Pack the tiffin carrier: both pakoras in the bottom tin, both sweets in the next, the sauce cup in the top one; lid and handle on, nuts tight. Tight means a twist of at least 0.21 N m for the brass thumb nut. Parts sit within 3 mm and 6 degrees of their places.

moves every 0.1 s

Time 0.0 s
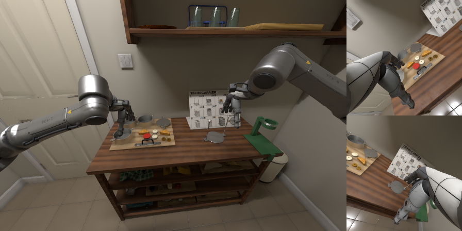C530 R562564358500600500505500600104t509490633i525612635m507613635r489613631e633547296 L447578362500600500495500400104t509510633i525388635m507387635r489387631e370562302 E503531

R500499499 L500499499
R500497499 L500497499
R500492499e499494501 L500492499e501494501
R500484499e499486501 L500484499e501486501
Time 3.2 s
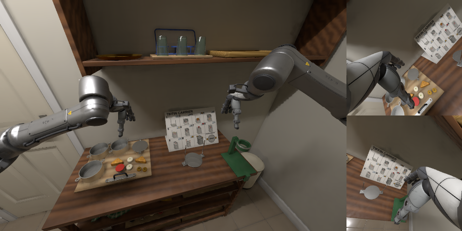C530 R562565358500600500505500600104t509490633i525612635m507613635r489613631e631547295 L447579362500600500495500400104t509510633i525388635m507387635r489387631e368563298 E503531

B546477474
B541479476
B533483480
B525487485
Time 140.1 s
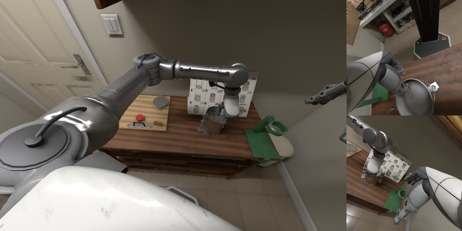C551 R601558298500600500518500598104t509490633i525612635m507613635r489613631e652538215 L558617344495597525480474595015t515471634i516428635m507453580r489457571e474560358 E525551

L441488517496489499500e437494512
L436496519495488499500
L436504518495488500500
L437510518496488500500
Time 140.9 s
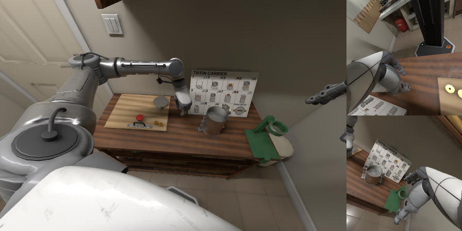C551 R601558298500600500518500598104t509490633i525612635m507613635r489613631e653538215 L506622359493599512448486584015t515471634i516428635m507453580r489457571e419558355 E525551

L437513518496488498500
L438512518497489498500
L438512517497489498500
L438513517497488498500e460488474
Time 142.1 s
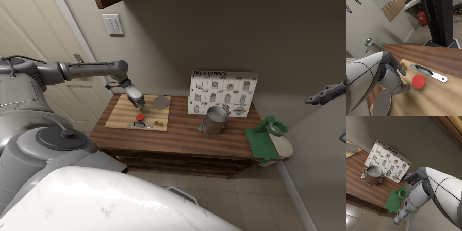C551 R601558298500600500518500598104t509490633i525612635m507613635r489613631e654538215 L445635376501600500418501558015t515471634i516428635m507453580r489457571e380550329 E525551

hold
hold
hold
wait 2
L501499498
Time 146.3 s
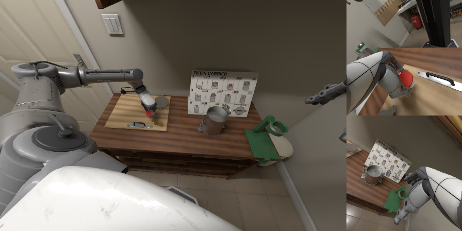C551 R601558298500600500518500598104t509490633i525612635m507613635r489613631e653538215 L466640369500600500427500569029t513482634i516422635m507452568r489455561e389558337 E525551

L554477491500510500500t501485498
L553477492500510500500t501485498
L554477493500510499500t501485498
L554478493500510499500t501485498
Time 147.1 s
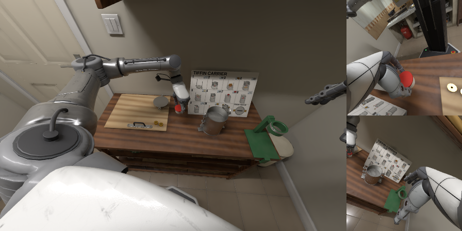C551 R601558298500600500518500598104t509490633i525612635m507613635r489613631e653538215 L509622363499600500449500586030t513482634i516422635m507451567r488453560e423561356 E525551

L553477492501510499500t501485498e556498513
L553478492501510499500t501485498e558495510
L554479492500510499500t501485498
L555483492500511500500t501485498
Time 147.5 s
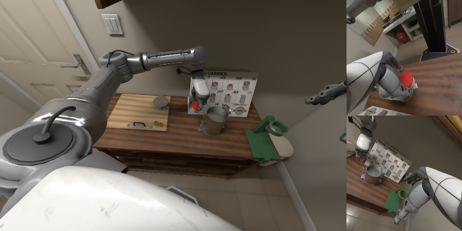C551 R601558298500600500518500598104t509490633i525612635m507613635r489613631e653538215 L535612360500600500465500594030t513482634i516422635m507451567r488453560e447559360 E525551

L555489492501511500500t501485498
L551497493501510499500t501485498
L544504494501508499500t501485498e555500490
L533507495501506499500t501485498e545500490
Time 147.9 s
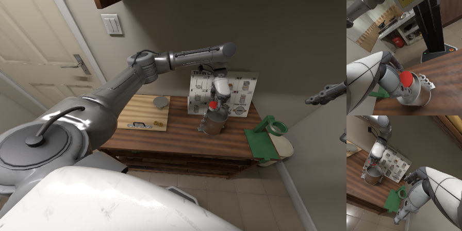C551 R601558298500600500518500598104t509490633i525612635m507613635r489613631e653538215 L554610358499600500478500597029t513482634i516422635m507451567r488453560e472558358 E525551

L521506496501504499500t501485498
L511504498501502499500t501485498
Lt501485498
L499500500t501485498
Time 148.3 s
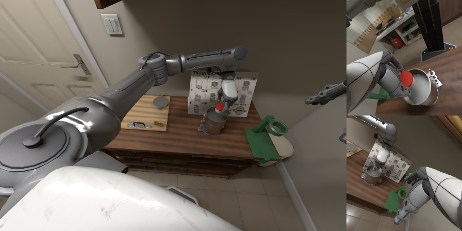C551 R601558298500600500518500598104t509490633i525612635m507613635r489613631e653538215 L563613357500600500483500599029t513482634i516422635m507451567r488453560e481559356 E525551

L498500500500500500500t501485498
Lt501485498
L499499499t501485498
Lt501485498
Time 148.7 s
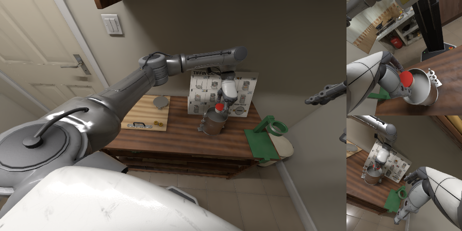C551 R601558298500600500518500598104t509490633i525612635m507613635r489613631e653538215 L563613357499600500483500599029t513482634i516422635m507451567r488453560e481559356 E525551

Lt501485498
Lt501485498
Lt501485498
Lt501485498
L497498500t501485498
Lt501485498
Lt501485498
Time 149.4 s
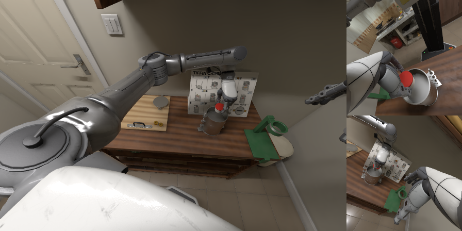C551 R601558298500600500518500598104t509490633i525612635m507613635r489613631e653538215 L563613357499600500483500599029t513482634i516422635m507451567r488453560e481559356 E525551

L498499499t501485498
Lt501485498
L498501499t500485498
L498508499t500485498
L498515498t500485498
L498521498t500485498
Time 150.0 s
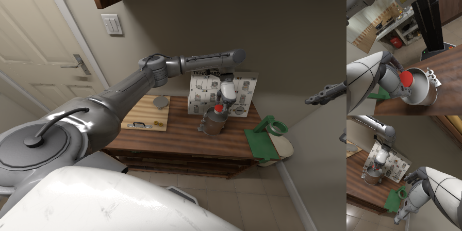C551 R601558298500600500518500598104t509490633i525612635m507613635r489613631e653538215 L563616357499600500483500599029t513482634i516422635m507451567r488453560e480561356 E525551

L498524498t500485498
L498526499500500499500t500485498
L498525499t500485498e503513496
L498519499t500485498e505508497
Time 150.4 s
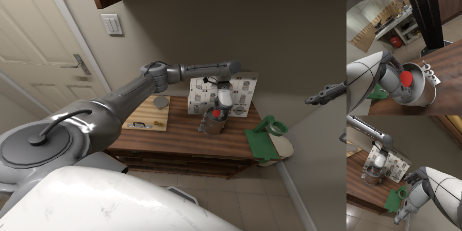C551 R601558298500600500518500598104t509490633i525612635m507613635r489613631e653538215 L563627356500600500483500599029t513482634i516422635m507451567r488453560e481567354 E525551

L498513499t500485498
L499506499t500485498
L499502499t500485498
Lt500485498
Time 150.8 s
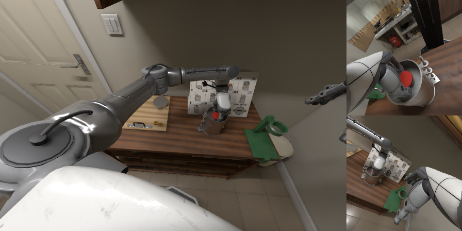C551 R601558298500600500518500598104t509490633i525612635m507613635r489613631e653538215 L563631356500600500483500599029t513482634i516422635m507451567r488453560e481569354 E525551

Lt500485498
Lt500489498i501511498
Lt500496500i500504500
Lt500501500i500499500
hold
Li500499500
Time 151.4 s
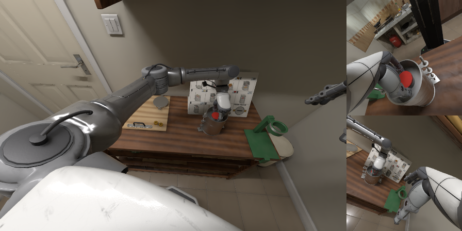C551 R601558298500600500518500598104t509490633i525612635m507613635r489613631e653538215 L563631356500600500483500599032t513484634i516420635m507451567r488453560e481569354 E525551

Lt500501500
Lt499503500i500497500
Lt499505500i500492500m500501504r500501503
Li500493500m500501506r500501506
Lt500501500m500500506
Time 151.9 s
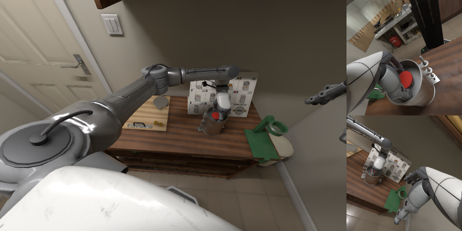C551 R601558298500600500518500598104t509490633i525612635m507613635r489613631e653538215 L563631356500600500483500599040t512488634i516413636m507453572r489455565e481569354 E525551

Lt500498500m500500507r501501506
Lm499500506r501501505
Lm499501505r500502504
hold
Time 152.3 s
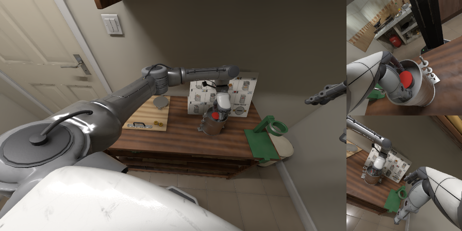C551 R601558298500600500518500598104t509490633i525612635m507613635r489613631e653538215 L563631356500600500483500599038t513486634i516412635m506453579r489456570e481569354 E525551

L499497499r500501501
L498490499m500500501
L498482499
L499472499
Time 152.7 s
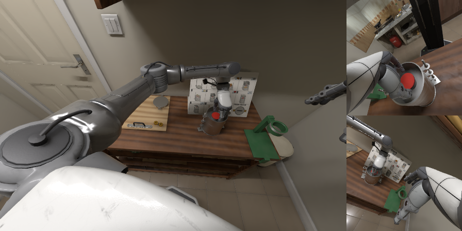C551 R601558298500600500518500598104t509490633i525612635m507613635r489613631e653538215 L563626356500600500483500599038t513486634i516412635m506453580r489457571e480567354 E525551

L499465500
L498468500
L498477499
L499488499e503492500
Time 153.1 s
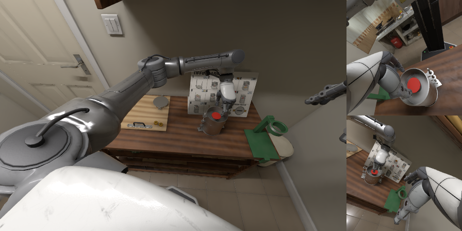C551 R601558298500600500518500598104t509490633i525612635m507613635r489613631e653538215 L563615356500600500483500599038t513486634i516412635m506453580r489457571e479561356 E525551

hold
hold
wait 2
L498499499t500502500i501497500m500500501
Lt498514500i502482497m500497510r500500506
